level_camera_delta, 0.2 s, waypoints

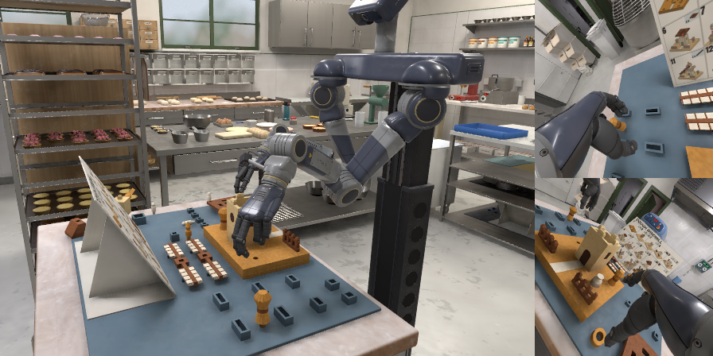R -50 426 1282, -19 95 -24, -57 -31 -76, 96, tips 15 -12 123, 23 106 124, 6 106 125, -10 40 66, -21 39 60. L -28 400 823, -2 100 -1, 55 2 83, 55, tips 15 -12 124, 24 -81 125, 7 -82 125, -10 -40 66, -22 -39 59. Base. Camera 1448, 0 28 96, 100 -1 0

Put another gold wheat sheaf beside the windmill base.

R500500500t500500500i500500500m500500500r500500500l500500500 L514515452500514499499t500500500i500500500m500501500r500500500l500500500 B500500500
